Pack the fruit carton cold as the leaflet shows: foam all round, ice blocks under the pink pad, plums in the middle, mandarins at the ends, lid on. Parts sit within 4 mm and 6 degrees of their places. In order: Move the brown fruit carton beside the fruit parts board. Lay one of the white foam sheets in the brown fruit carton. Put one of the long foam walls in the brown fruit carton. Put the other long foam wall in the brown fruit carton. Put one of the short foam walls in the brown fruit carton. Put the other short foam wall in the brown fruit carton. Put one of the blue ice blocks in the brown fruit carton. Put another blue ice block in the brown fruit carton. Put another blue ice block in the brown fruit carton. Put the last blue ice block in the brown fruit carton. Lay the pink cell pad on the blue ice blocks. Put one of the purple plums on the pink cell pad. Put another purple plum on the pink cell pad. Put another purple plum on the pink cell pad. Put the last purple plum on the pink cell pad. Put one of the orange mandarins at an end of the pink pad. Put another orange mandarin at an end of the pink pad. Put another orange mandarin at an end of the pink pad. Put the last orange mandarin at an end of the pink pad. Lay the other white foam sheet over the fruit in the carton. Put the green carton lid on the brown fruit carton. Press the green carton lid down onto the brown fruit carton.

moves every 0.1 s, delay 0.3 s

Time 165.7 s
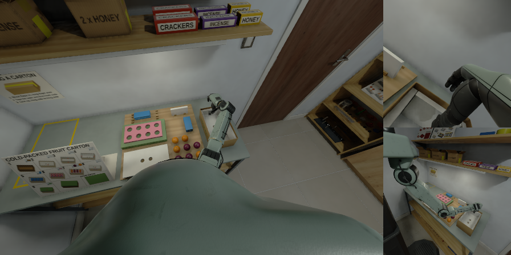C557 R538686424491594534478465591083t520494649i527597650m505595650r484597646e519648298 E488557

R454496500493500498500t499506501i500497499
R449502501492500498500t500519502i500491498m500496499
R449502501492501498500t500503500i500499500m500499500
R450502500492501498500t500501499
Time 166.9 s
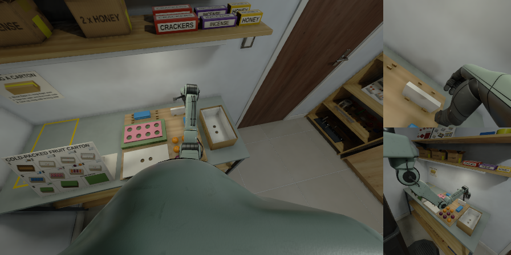C557 R485677423498600505479495598054t520511649i527585650m505585650r484585646e497645307 E488557

R494522500t500506500
R498521499500500500500t500511498i500494499m500497499
R500519499t499502500i501500500m500501500
R500515500m500501500
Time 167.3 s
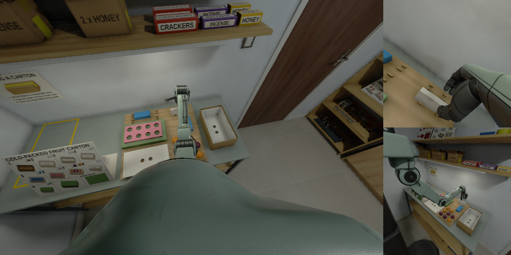C557 R475686424500600499479501598042t520524649i527585650m505585650r484585646e492643310 E488557

R500511500
R500506499i500501500
hold
hold
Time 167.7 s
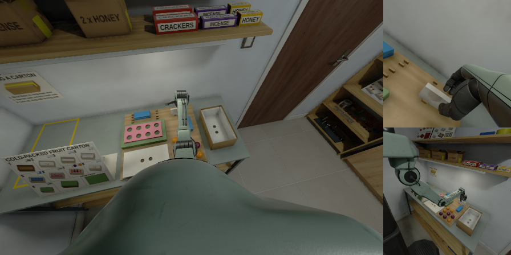C557 R474695423500600499479501598036t519529649i527584650m505585649r484585646e491643309 E488557

hold
Rt500503500i500498500m500499500r500497500
Rt500506500i500495500m500495500r500494500
Rt500509500i500492500m500492500r500491500
Rt500511500i500490500m500490500r500490500
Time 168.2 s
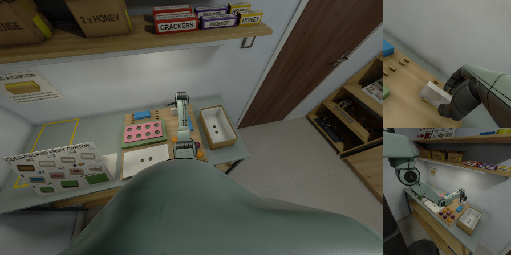C557 R474696423500600499479501598038t519527649i528585650m505585649r484585646e491644308 E488557

Rt500505500i500495500m500490500r500494500
Rt500504500i500495500m500495500r500495500
Rt500501500i500499500m500501500
Rt501509497i500494498m500500499
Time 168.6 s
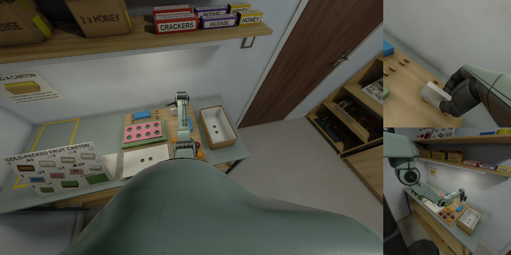C557 R474696423500600499479501598019t519538649i528575650m505576650r484575646e491644308 E488557

Rt502519494i499490497m500496498
Rt502523492i499487496m500493498r500496499
Ri499487496r501494498
Rt502519493
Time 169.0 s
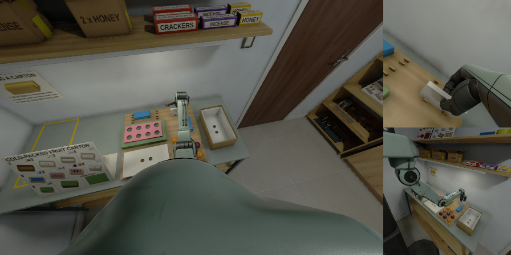C557 R474696423500600499479501598012t520541648i528572649m505573649r484572646e491644308 E488557

Rt502517494i500489496m501496498
Rt502515495i500491497m501497499r500496498
Rt501513496i500492497
R500499500t501512496i500493498m500498499r500497499
R501495500
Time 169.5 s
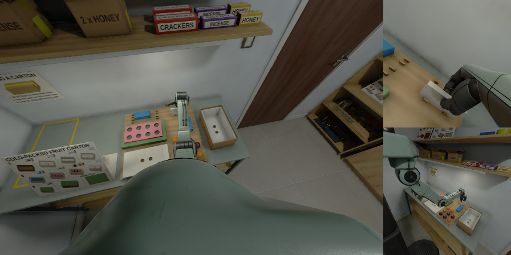C557 R474696423499600499479501598010t520542648i527571650m505571649r484571646e491644308 E488557

R501490500t501511497
R500486500i499493498
R500483500
R500477500t500510497
R500472499i500493498m500499500
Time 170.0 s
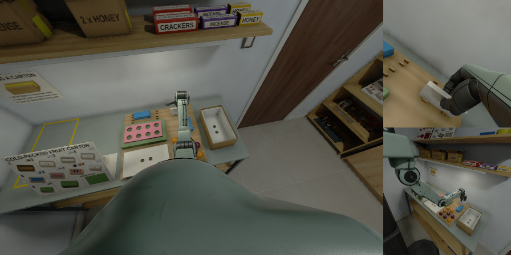C557 R474694423499600499479501598010t520542648i528571650m505572649r484571646e492644308 E488557

R500466499t500509497r500499500
R502463498i500494498
R511463492
R522468485t500508498r500498499
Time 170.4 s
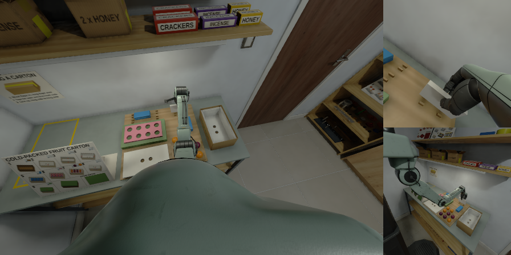C557 R474684423500600499479501598010t520542648i527572650m505572649r484570645e491643309 E488557

R532480478499499500500
R539492474
R541498473499499501500
R542499473
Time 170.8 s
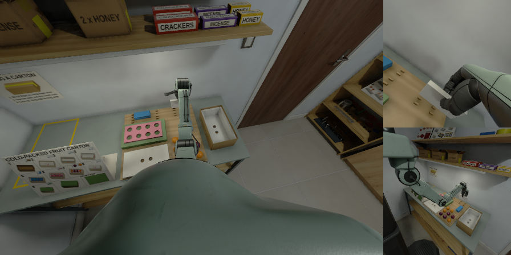C557 R479668419500600500479500598011t520542648i527572650m505572649r483570646e494643310 E488557

R543500472499499500500
R544501472
R544501472499499499500t499508497
R543501471
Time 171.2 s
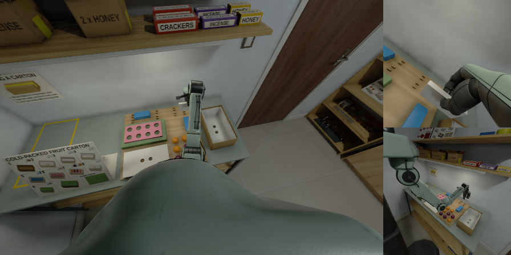C557 R496666408499600500478500598011t520542648i527572650m505572649r483570645e501648302 E488557

R542500470499499500500
R541500470499499500500t499509497i500494498
R541500470499499500500t500512497i500492498m500498499
R542499471499499500500t500513496i500492497m500497499
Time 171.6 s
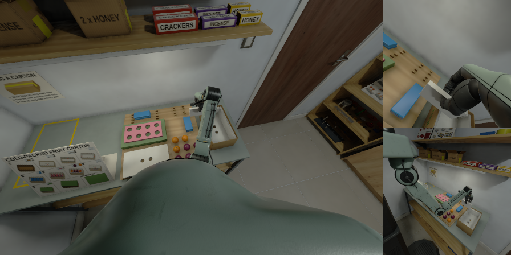C557 R515666395500600500477500597011t520541648i527572650m505572649r483570645e509652294 E488557

R540500469498499500500
R537502467498498500500
R532502466t500512497
R527501464499499500500
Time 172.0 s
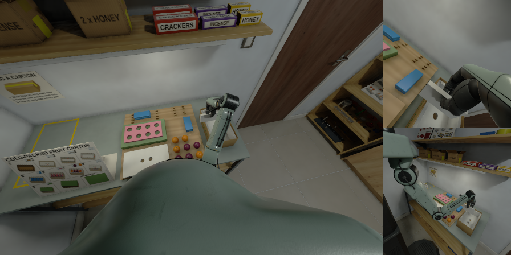C557 R533665382499600500475500597010t520542648i527571650m505571649r483570645e515655287 E488557

R521502464499498500500
R517504467t500511497m500498499
R510511478499499500500t499510497i500493498
R505517489t499509497i500494498
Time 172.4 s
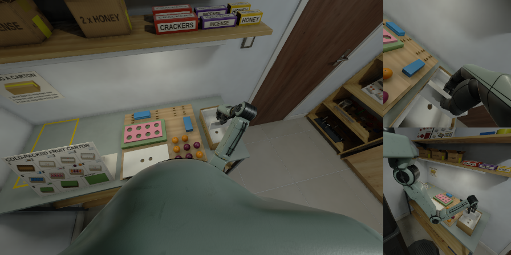C557 R547665367499600499473501596010t520542648i527571649m505571649r483570645e520657280 E488557

R502516497t499508497m500499499
R500512500t499508498
Ri499495499
Rt500511496i499493498m500498499
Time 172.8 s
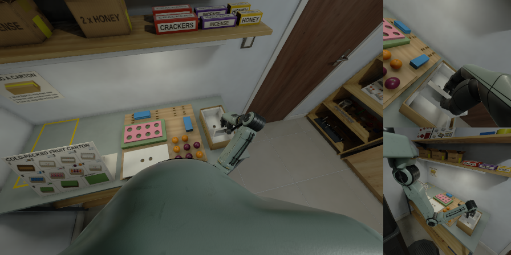C557 R552669357499600499471501596010t520542649i528571650m505571649r483570645e520659273 E488557

R500500500t500512496
Rt500511497
hold
R500502500499499500500
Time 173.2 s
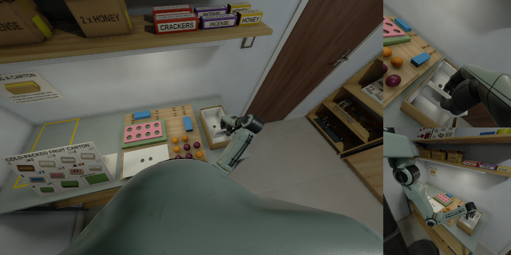C557 R553672357499600498471502596011t519542649i527571650m505571649r483570645e519659272 E488557

R500504501
R500505501
R500505500500500501500t499509497i500493498m500498500r501499500
R500505499
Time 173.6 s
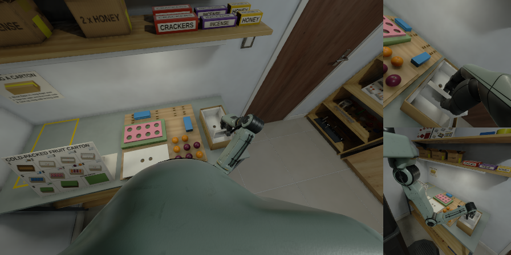C557 R553673357499600498471502596010t519542649i527571650m505571649r483570645e519659272 E488557

R499505499t499508498i500494498
R499504499t499507498
R500503500
R500502500t500507498i500496499m501499500
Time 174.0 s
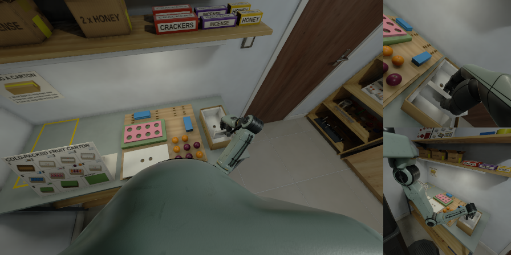C557 R553675357498600497470502595010t519542648i527571650m505571649r484570646e519660272 E488557

Rt500506498
hold
hold
R500505500
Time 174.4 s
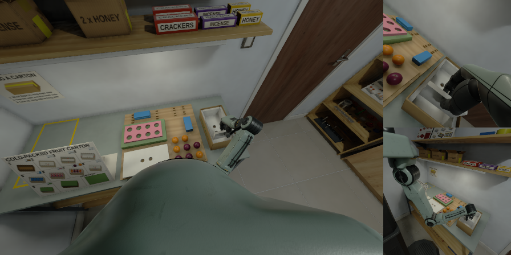C557 R552677357498600497470502596011t519541649i527571650m505571649r484570646e518660271 E488557

R500511501500501499500t500507498
R499516501t500508498m500499499
R499518501i500495498
R499520500
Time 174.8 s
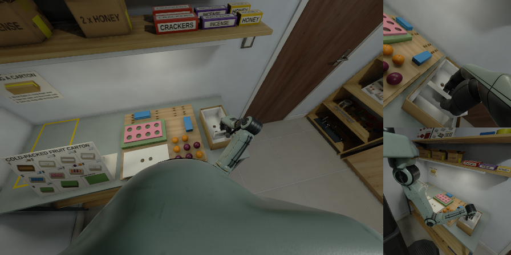C557 R552678357498600497470502596011t519541648i527571650m506571650r484570646e518660271 E488557

R499520500501501499500m500498499
R500518499t500510497i500494498
R500516499t501511497i500493498m500497499
R500512500
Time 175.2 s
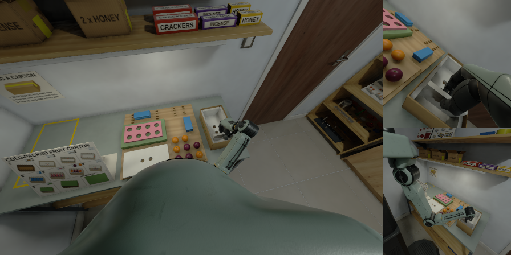C557 R552685357499600497471503596011t519541648i527571650m506571649r484570646e515661268 E488557

R500508500t501512497
R500505500t500511497
R500504500t500510497m500498499
Rt500509497i499494498
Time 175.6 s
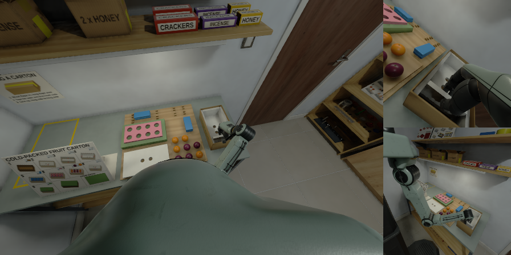C557 R552693357500600498472502596010t520541648i528571650m506571649r484570646e513662266 E488557

Rt500508497
R500500500500501500500t500508498
hold
Rt501511497i500493498
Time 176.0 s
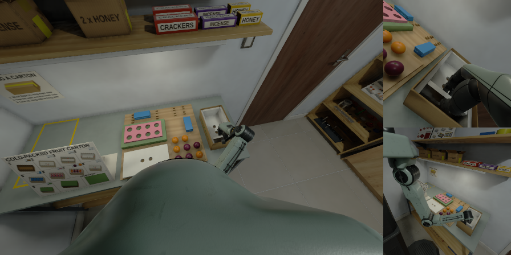C557 R552694357500600498472502596010t520541648i528571650m506571649r484570646e513662266 E488557

Rt500508498i500495499
Rt500503500i500498500m500499500r500499500
Rt500499500i500501500m500501500r500501500
hold
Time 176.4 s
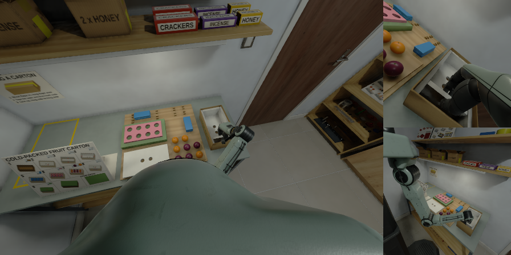C557 R552694357500600498473502596011t520541649i527571650m505571649r484570646e513662265 E488557

Rt500499500m500501500r500502500
Rt500499500i500501500m500501500
Rt500497500i500503500m500503500r500503500
Rt500497500i500504500r500503500
Rt500497500i500503500m500503500r500504500
Rr500505500
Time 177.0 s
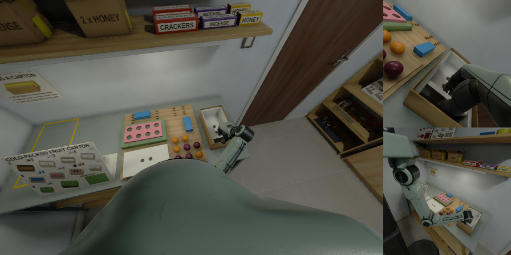C557 R552694357500600498473502596015t519539649i527573650m505573649r484572646e513662265 E488557

Rm500502501
Rr500502500
hold
hold
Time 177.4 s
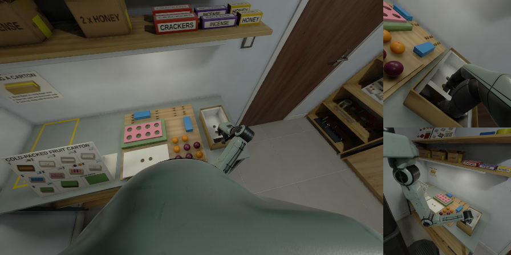C557 R552694357500600498473502596021t519536649i527576650m505576649r484577646e513662265 E488557

hold
R500497500
R499495499
R499493500
R499493500
R500491500
R501488500
